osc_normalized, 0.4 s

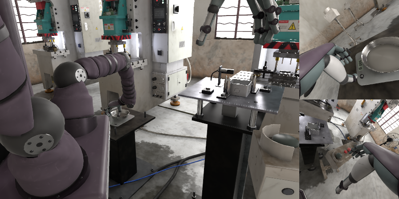R 475 -164 697, 0 0 -100, 100 0 0, 114, tips 15 -24 137, 21 109 141, 4 109 141, -13 110 136, -28 111 118. L 181 836 89, -20 14 -97, 83 -51 -24, 45, tips 15 -12 140, 21 -71 140, 4 -72 140, -12 -72 136, -28 -74 121. Camera 233 -590 738, 14 92 -35, 99 -16 -3

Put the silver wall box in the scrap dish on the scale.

[0.000, 0.000, 0.000, 0.000, 0.000, 0.000, -1.00, 0.000, 0.000, 0.000, 0.000, 0.000, 0.000, 0.000, 0.000, 0.000, 0.000, 0.000, 0.000, 0.000, 0.000, 0.000, 0.007, -0.011, 0.048, 0.000, 0.000, 0.000, 0.21, 0.000, 0.000, 0.000, 0.000, 0.000, 0.000, 0.000, 0.000, 0.000, 0.000, 0.000, 0.000, 0.000, 0.000, 0.000]
